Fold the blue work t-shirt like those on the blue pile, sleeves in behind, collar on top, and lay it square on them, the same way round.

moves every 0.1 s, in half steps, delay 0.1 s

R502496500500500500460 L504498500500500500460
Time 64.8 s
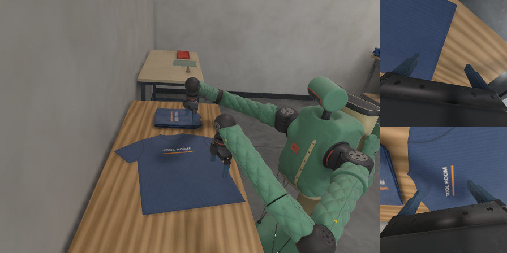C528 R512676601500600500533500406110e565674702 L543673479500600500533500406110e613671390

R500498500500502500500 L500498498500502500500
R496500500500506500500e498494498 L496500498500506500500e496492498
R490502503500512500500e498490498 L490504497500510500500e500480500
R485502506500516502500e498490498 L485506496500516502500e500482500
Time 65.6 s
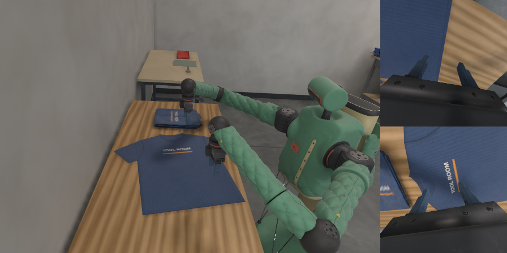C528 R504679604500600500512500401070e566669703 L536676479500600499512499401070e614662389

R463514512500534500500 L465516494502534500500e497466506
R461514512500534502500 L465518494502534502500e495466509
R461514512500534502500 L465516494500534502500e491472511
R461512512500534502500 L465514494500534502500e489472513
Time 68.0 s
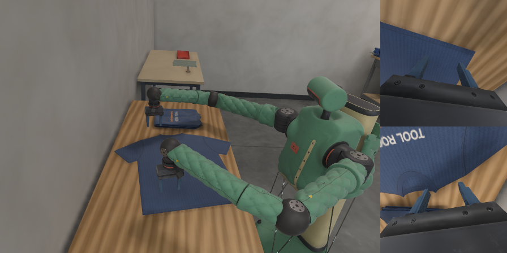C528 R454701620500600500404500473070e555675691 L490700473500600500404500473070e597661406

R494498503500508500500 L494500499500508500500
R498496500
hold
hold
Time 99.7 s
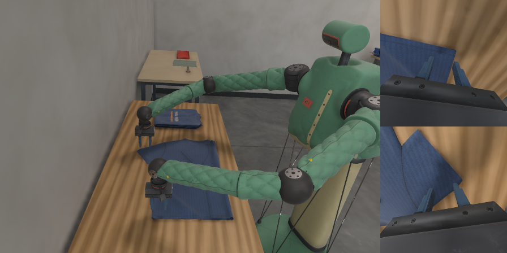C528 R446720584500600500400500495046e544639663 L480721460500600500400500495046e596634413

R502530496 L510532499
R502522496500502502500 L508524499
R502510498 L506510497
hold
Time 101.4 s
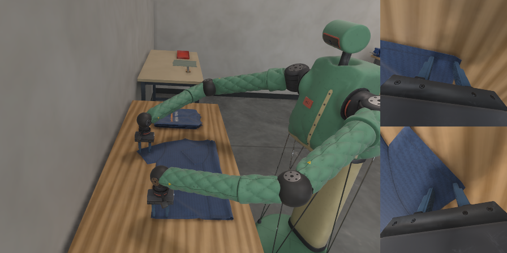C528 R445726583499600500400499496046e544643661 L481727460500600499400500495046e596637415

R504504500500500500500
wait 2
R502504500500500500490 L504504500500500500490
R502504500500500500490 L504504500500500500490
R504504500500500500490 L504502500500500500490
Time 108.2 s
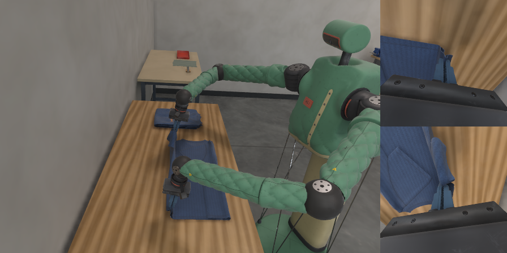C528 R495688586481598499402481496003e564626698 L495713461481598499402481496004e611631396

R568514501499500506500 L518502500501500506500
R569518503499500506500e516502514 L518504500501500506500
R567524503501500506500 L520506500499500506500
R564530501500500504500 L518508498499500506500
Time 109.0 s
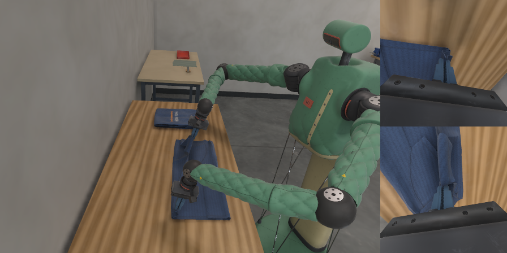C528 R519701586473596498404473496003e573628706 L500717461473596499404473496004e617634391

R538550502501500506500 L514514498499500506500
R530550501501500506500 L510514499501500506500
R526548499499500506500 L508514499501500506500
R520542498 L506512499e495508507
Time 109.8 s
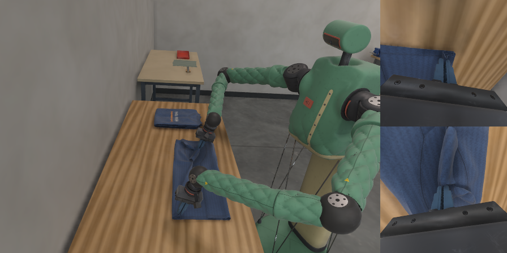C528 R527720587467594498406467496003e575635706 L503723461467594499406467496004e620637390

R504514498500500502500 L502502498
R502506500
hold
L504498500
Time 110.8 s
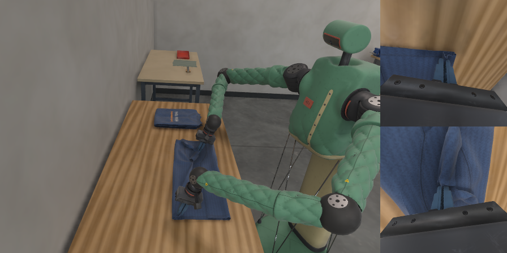C528 R527722587466594498406466496003e575636705 L503723461466594499406466496004e620638389

R501496490500498502500 L507498487500498502500 B500500496
R500496486 L510496483 B500500494
R500496480500496500500 L514496476500496500500 B500500492
R497498476500496500500 L515498474500496500500 B500500491
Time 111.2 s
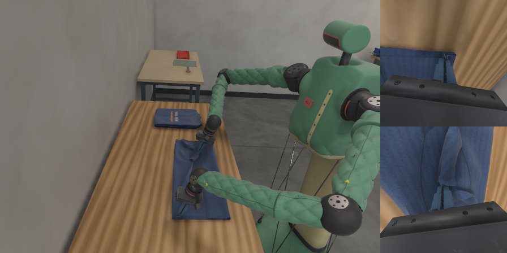C528 R527722587466594498406466496003e576637706 L503723461466594499406466496004e620638389

R497498472500496500500 L517498470498496500500 B500500489
R498498466500494500500 L520498464498494500500 B500500487
R496496464500494500500 L522496459500494500500 B500500485
R496496460500494502500 L523498455502494500500e522498483 B500500484
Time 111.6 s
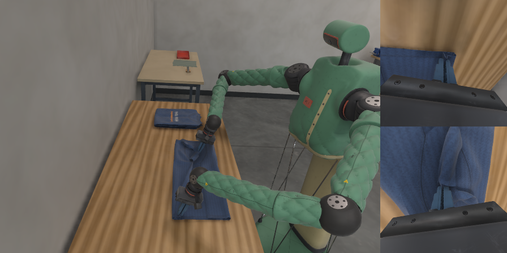C528 R527722586467594498406466496003e577640706 L503723461466594499406466496004e619637388

R495496456500492502500 L527498451500492500500e524494481 B500500483
R495496454500492500500 L529498449500492500500e528496479 B500500481
R495498452500492500500 L530498446500492500500e530500479 B500500480
R495498450500492502500 L530498442500492500500e532496476 B500500479
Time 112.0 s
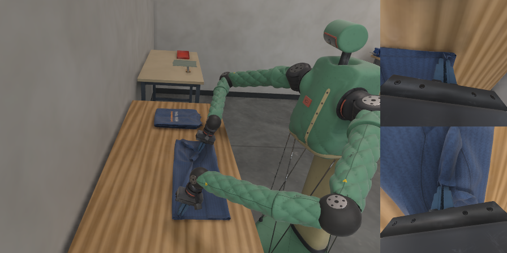C528 R527722586466594498406466496003e580644706 L503723461466594499406466496004e617635386

R494496446500492502500 L532496440500490500500 B500500478
R494496444500490500500 L533496438500490500500 B500500477
R492498443500490500500 L535498436500490500500 B500500476
R493498440500490500500e459516452 L535498434500490502500 B500500476
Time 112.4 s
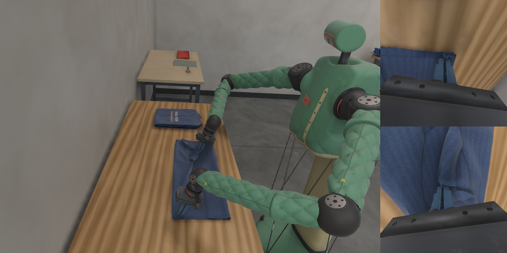C528 R527722586466594498406466496003e583648705 L503723461466594499406466496004e615634384

R493496440500490500500e459514452 L535498436500490502500 B500500476
R491496441500490500500e460516450 L537498432500490500500 B500500474
R494498442498490500500e465518454 L535496434500492500500 B500500475
R493498440498490502500e463518452 L535496434500490500500 B500500475
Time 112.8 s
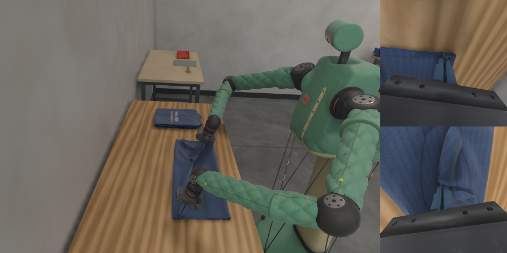C528 R527722586466594498406466496003e587650705 L503723461466594499406466496004e613631383

R494498442500490502500 L537498434500490500500 B500500475
R492498443500490500500 L537498436500490500500 B500500475
R492496443500490500500 L535498438498490500500 B500500476
R492496447500492500500 L532498440498490500500 B500500478
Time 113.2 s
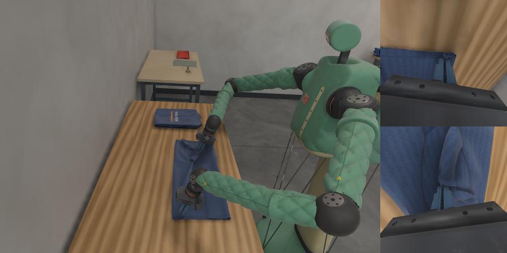C528 R527722586466594498406466496003e590653704 L503723461466594499406466496004e611630381

R495498450500492500500 L532496442500492500500e532488478 B500500478
R495498452500492500500 L530496446500492500500 B500500479
R495498454498492502500 L529496449500492500500 B500500479
R493498456498492502500 L527496451500492500500 B500500481
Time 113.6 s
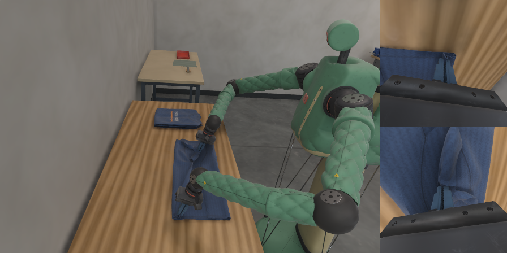C528 R527722586466594498406466496003e593656703 L503723461466594499406466496004e609627381

R496498460500492500500 L525496455500494500500 B500500483
R496496464500494500500 L524498459500494500500 B500500484
R497496468500494500500 L522498463500494500500 B500500485
R497498472500494500500 L519496468500494500500 B500500487
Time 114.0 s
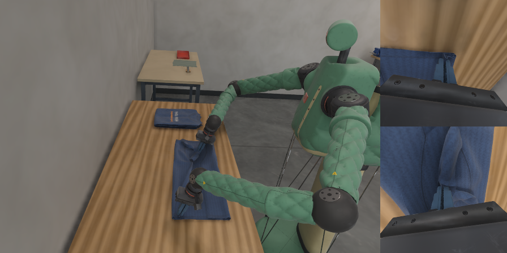C528 R527722586466594498406466496003e596657702 L503723461466594499406466496004e608625381

R497498476 L517496472 B500500489
R498498480500496502500 L515496476500496500500 B500500490
R498496484 L512496481 B500500492
R499498488 L509496487498498500500 B500500495
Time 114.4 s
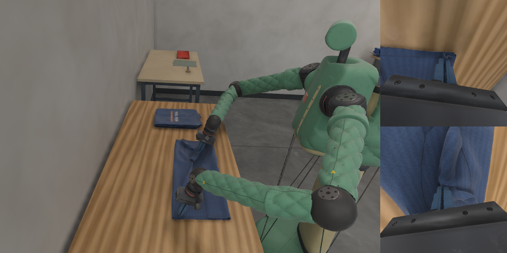C528 R527722587466594499406466496003e598658702 L503723461466594499406466496004e607624381

R501498492500498500500 L507498493 B500500496
L504498498500498500500
R502496500
hold
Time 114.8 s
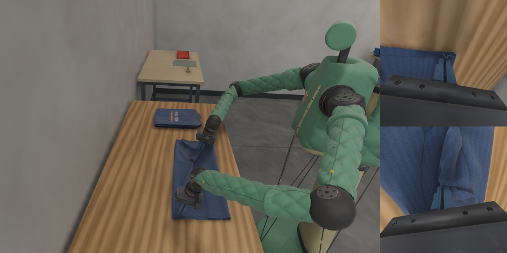C528 R527722586466594499406466496003e598658702 L503723461466594499406466496004e606624381

hold
L502496502
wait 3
R502496502500500500540
R502496502500500500540
R502494502500500502539
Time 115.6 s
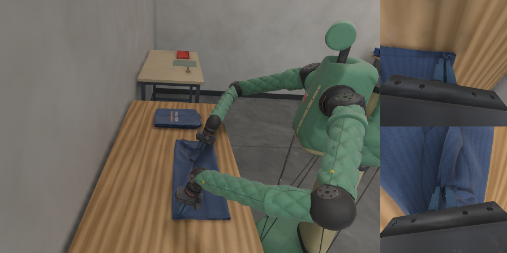C528 R527722587466594499406466496033e598658702 L503723461466594499406466496004e606623381

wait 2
R502496500
hold
R504496502
R510492503
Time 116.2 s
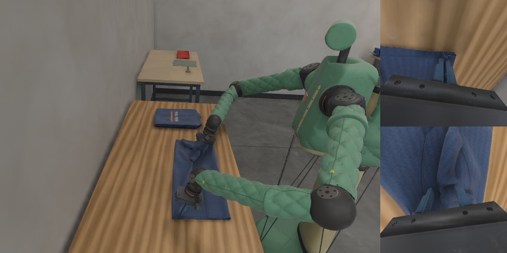C528 R527721586466594499406466496050e598658702 L503723461466594499406466496004e606623381

R519488504 L502496502500500498500
R527484505500500498500 L502496502500500496500
R535480504 L502496502499500492500
R538472498500500496500 L502496502499500490500
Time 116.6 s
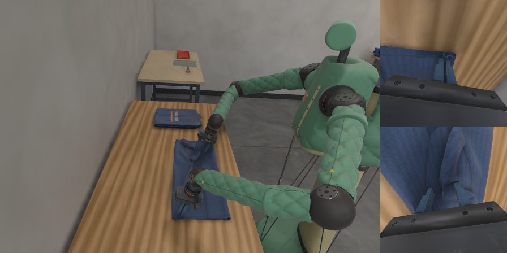C528 R532719587466594499406466496050e599657704 L503723461469595499405469496004e606623381

R541464489499500494500 L502496502501500488500
R537458472499500492500 L502496500501500488500
R531454454501500492500 L502496500501500488500
R525454437501500490500 L502496500501500488500
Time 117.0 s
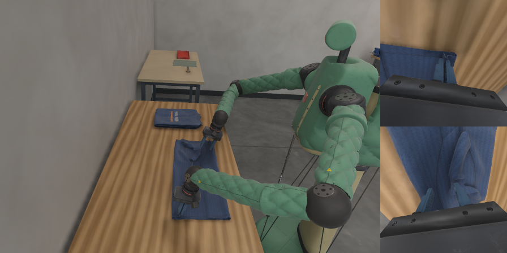C528 R539712583470596498405470496050e596656701 L503723461477597499403477496004e603623383

R522456427501500488500 L502496500501500488500
R519458419501500490500 L502496502501500488500
R517464418501500492500 L502496504501500488500
R516472412499500492500 L502494502499500488500
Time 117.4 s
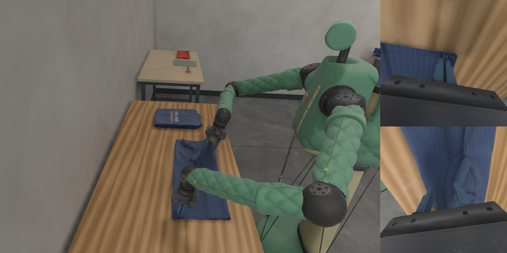C528 R543703564478598499402478496050e585656687 L503723461487599500401487496004e601624384

R514478410499500492500 L502494502499500488500
R512486410499500494500 L502496502501500488500
R510492408501500494500 L502496502500500486500
R509498413501500494500 L502496502500498486500
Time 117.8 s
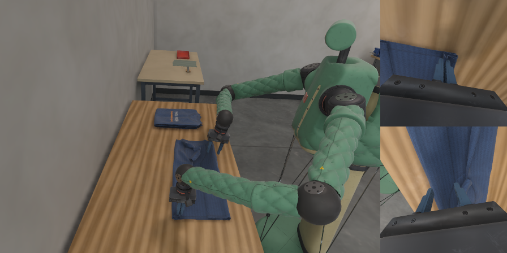C528 R545700547483599499402483496050e576658669 L503723461495600500400495496004e598624386

R508500409 L502494502501500488500
R508504411498500496500 L502496502501500488500
R508506409 L502494502499500488500
R506508411500500496500 L502496502499500490500
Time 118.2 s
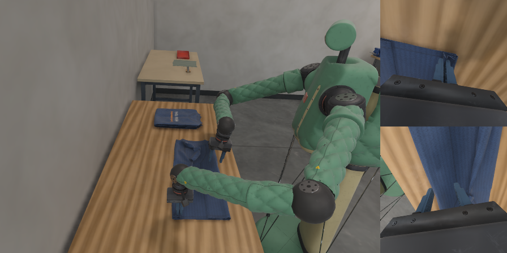C528 R546701525487599499401487496050e570660650 L503723461505600500400505496004e595625388

R508510409 L502496502499500492500
R508510411500500496500 L502498502501500494500
R508510411500500496500 L502496502499500494500
R508510411500500496500e497514402
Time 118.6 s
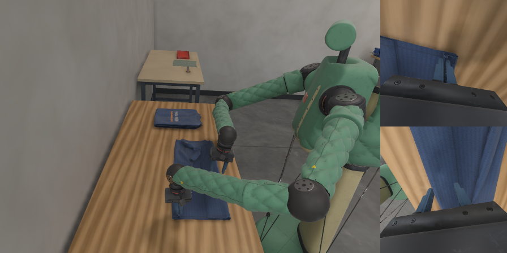C528 R547704506491600500401491496050e567661630 L503723461510599500401510496004e593625390

R508510411500498496500 L504496502500500500500
R508512411499498494500 L504496502
R508512411499500494500
R509510421
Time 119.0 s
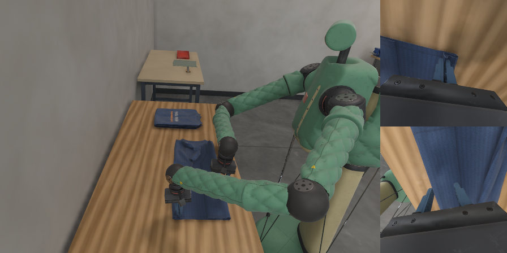C528 R548707489494600500400494495050e567663611 L503723461510599500401510496004e593625390

R508508429500500496500
R507506437500500496500e514506426
R506506445498500496500
R505504453
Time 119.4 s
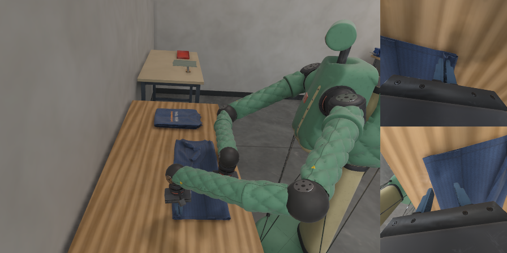C528 R550709473498600500400498495050e569663597 L503723461510599500401510496004e593625390

R506502461500500498500
R504502467500500498500
R505500475
R503498490
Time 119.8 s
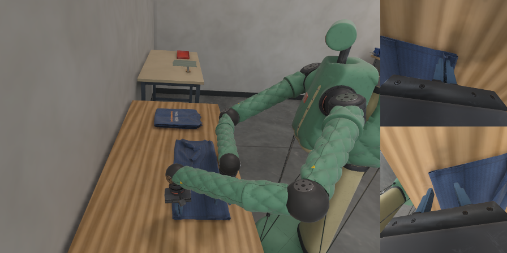C528 R550711465500600500400500496050e570663590 L503723461510599500401510496004e593625390

hold
hold
hold
hold
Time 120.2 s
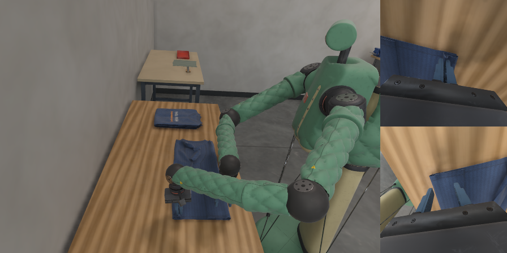C528 R550711464500600500400500495050e570663589 L503723461510599500401510496004e593625390

hold
R502498504 L502496502
R503498506 L502496504
hold
L502496504
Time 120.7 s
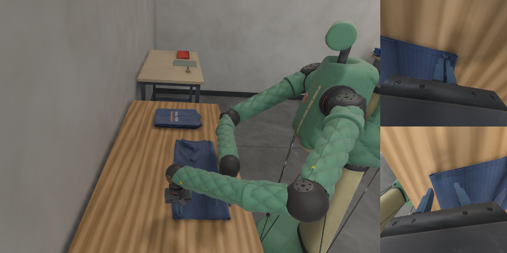C528 R550711465500600500400500495050e570663590 L503723461510599500401510496004e593625390

hold
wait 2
R502508502
R504518502
R504528502
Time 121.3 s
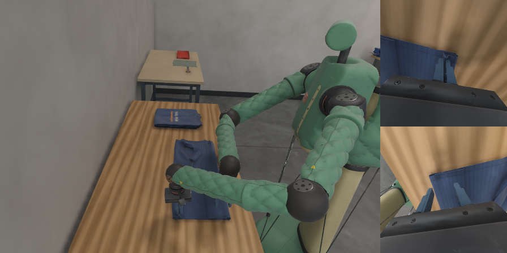C528 R550713465500600500400500495050e571664590 L503723461510599500401510496004e593625390

R504532502
R504534500500500498500
R504532500
R504528502e512518485
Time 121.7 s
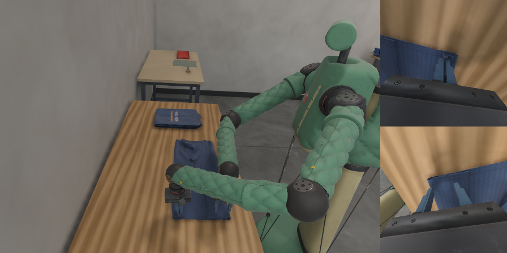C528 R551721464501600500400501495050e572666589 L503723461510599500401510496004e593625390

R504524502e513516487
R502512502e509510487
hold
hold
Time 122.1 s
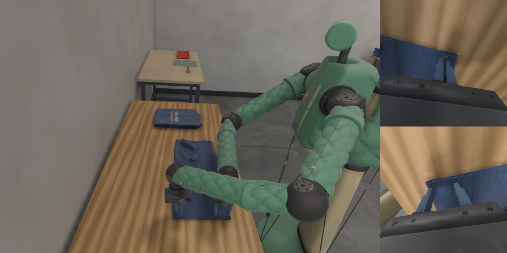C528 R551724464501600500400501495050e574669589 L503723462510599500401510496004e593625390

hold
R502498502
R502500502
R502502502 L502496502
R502502502
R502504502
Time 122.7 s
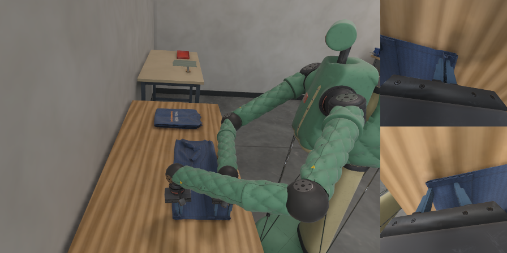C528 R551725464501600500400501495050e574669589 L503723462510599500401510496004e593625390

R502502502
R502502502
R502502502
R502502502
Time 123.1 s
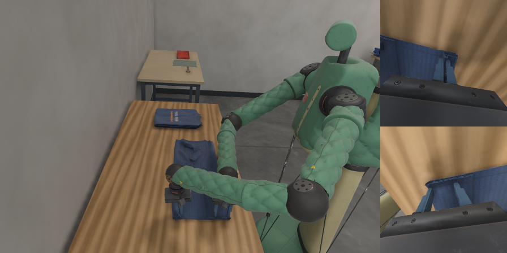C528 R551726464500600500400500495050e574669589 L503723462510599500401510496004e593625390

hold
R502502502
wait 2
R502502502500500500490
R502502502500500500490
R502502502500500500490
R502502502500500500490
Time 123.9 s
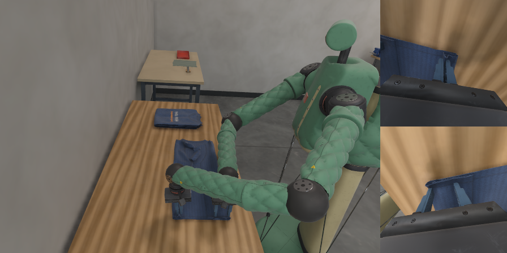C528 R551726464500600500400500495041e574669589 L503723462510599500401510496004e593625390

R504502502500500500490
R504502502500500500490
R504502502500500498490
R504502502500500498490
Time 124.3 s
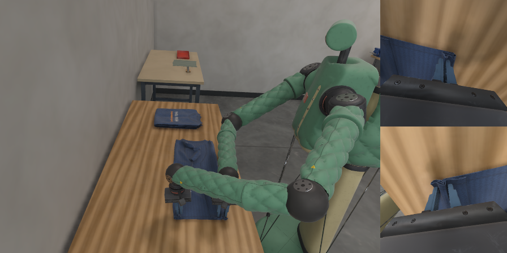C528 R551726464500600500400500495022e574669589 L503723462510599500401510496004e593625390

R504502502500500500490
R502502502500500500493
R502502502500500500493
hold
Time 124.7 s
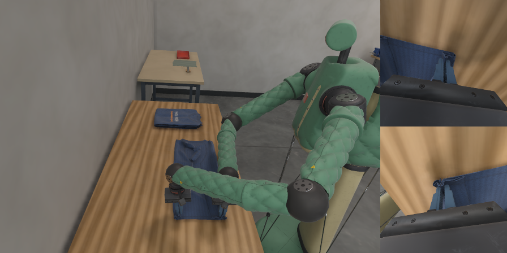C528 R551726464500600500400500495007e574669589 L503723462510599500401510496004e593625390

hold
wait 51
R503492506 L503486506
R503478512498500500500 L501472512498500500500e485494510
R504460518 L502456516e483488510
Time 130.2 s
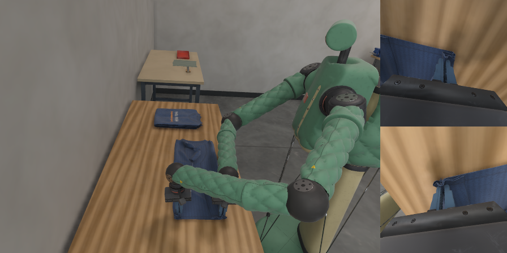C528 R551724465500600500400500495007e573669590 L503721462510599500401510496004e593624390

R503446524496500500500 L500444522496500498500
R503434530494502501500 L501434530496500500500
R504424538494502501500 L500422538494500501500
R505416546494500501500 L501418546494500501500
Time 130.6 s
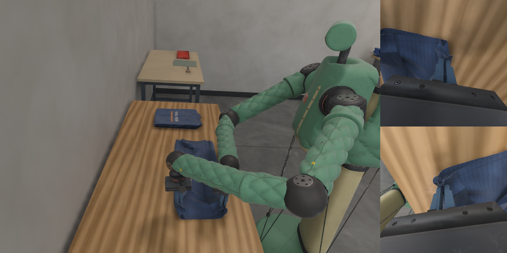C528 R551711471499600496400499496007e570665598 L502707468510599497401509495004e591620391

R504414552494500501500e485482546 L500416556494500501500
R503416562494500501500e488486552 L499418564492500501500
R503420566494500501500e488484558 L498422571492500499500
R502424572494500501500e489482564 L499430579494500499500
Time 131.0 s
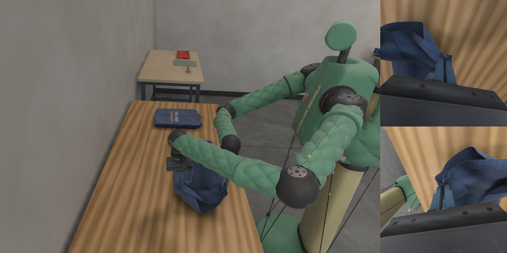C528 R551694483498600491400498496007e566662612 L502691481509599492401509495004e584616396

R502428576494500501500e491484567 L499434581494500501500
R503432582496500500500e494486571 L499438585494500501500
R503436584496500500500e494480575 L499442587494500501500e440484559
R501440586494500501500e488452588 L498444589494500501500
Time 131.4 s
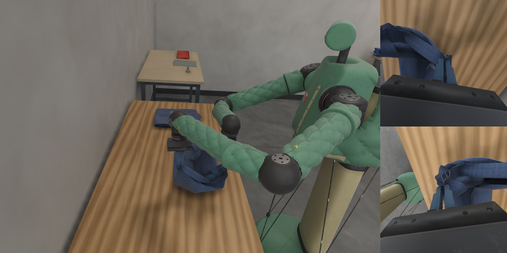C528 R552678502497599486400497497007e565658629 L501677501509599487400508494004e573612406

R501444586494500501500e490446592 L498448589494500501500
R500444591494500501500 L498450593494500501500
R500450589494500501500 L500454591492500501500
R498452593494500501500 L498454593492500501500
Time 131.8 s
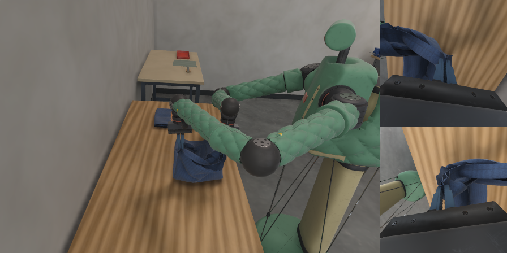C528 R551669519496598482400496497007e565649649 L500668518508598482400507494004e561608420

R498456593494500501500 L498458595494500501500
R499462597494500501500 L499462597494500503500e447484588
R499468599494500501500 L499466599494502503500e450478592
R499476601494500501500 L499474601492502501500
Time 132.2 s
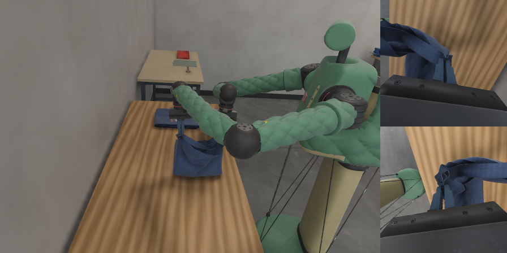C528 R550661539495597477400495497007e571647669 L499660538507597478400506494004e551604437

R499484601494500503500 L499484601492500501500
R497494603492500503500 L497494603492500501500
R499502601492500501500 L497502601492500501500e464460611
R499510599492502501500e575518592 L499514599492500503500e468438616
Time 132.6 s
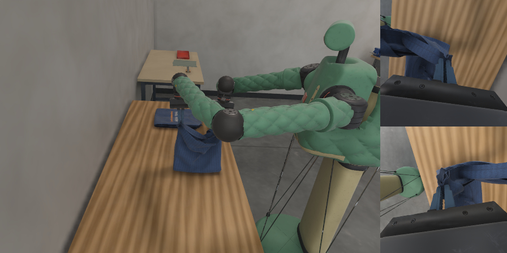C528 R549660561494596472400493498007e583647691 L498660560507596472400506494004e543599458

R499520599492502501500e584538583 L499516597494500503500e473462618
R499530599492500501500e589542579 L501530597494502503500e477506617
R496534595492500501500e591528577 L496534593492502503500e483524619
R498538589494500503500 L496540589492500501500e486532614
